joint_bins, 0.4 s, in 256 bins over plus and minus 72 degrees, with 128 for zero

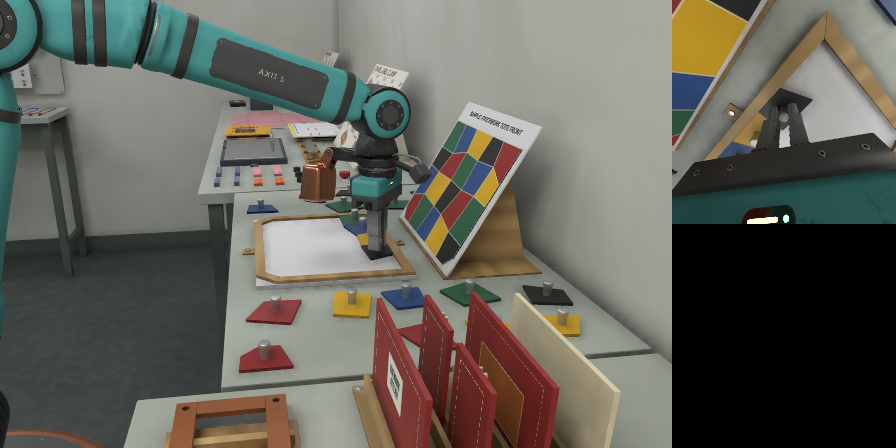R joints -30 10 100 0 70 -132, 650 347 30, 0 0 -100, -30 -95 0, 13. Camera 744 -624 383, -16 94 -31, 99 17 -1

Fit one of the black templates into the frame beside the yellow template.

128 128 128 128 128 128 74
